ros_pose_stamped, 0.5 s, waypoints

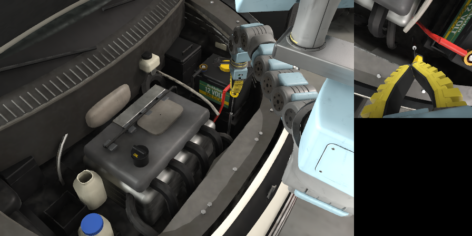R 540 -529 262, 0 0 -100, 67 -74 0, 0. Base. Camera 141 392 1135, 42 -55 -73, -81 -59 -2
pose: {position: {x: 0.5397, y: -0.5293, z: 0.2621}, orientation: {x: 0.934, y: 0.357, z: 0.000, w: 0.001}}
gripper: {position: 0.0000}
base: {forward: 0.0000, left: 0.0000, turn_left: 0.000}

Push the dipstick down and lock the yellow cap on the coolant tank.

pose: {position: {x: 0.5388, y: -0.5289, z: 0.2169}, orientation: {x: 0.934, y: 0.357, z: 0.000, w: 0.001}}
base: {forward: 0.0000, left: 0.0001, turn_left: 0.000}
